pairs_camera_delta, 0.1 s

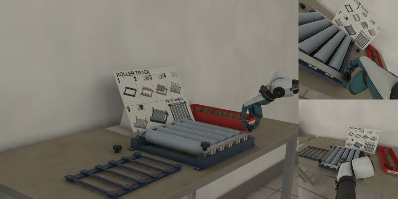R 415 106 1847, -5 98 19, -73 -16 66, 21, tips 14 29 123, 26 64 125, 7 67 125, -10 43 56, -22 42 51. Base. Camera 532, 5 -98 -19

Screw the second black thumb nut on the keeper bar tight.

position x=+1 y=-1 z=+0 rotation rx=-0.7 ry=+16.7 rz=+3.2 grip=-15 thumb thumb_x=+6 thumb_y=+36 thumb_z=-17 index index_x=-5 index_y=-20 index_z=-8 middle middle_x=-1 middle_y=-19 middle_z=-9 ring ring_x=+0 ring_y=+0 ring_z=+0 little little_x=+0 little_y=+0 little_z=+0 | base forward=+0 left=+0 turn_left=+0.0
